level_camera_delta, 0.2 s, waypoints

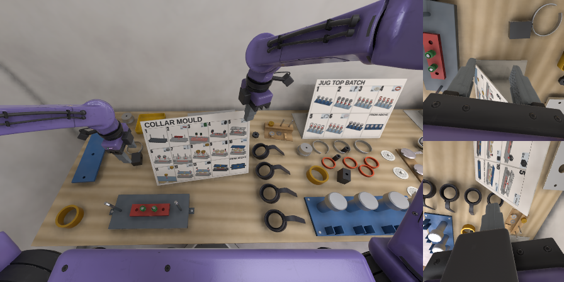R 128 408 388, 0 100 0, -37 0 93, 0. L -314 539 323, 0 100 0, 3 0 100, 57. Base. Head 0 55. Camera 1520, 0 82 57, 100 0 0

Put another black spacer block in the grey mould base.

R500500500500500500501 L493499505500477506500 B500500500
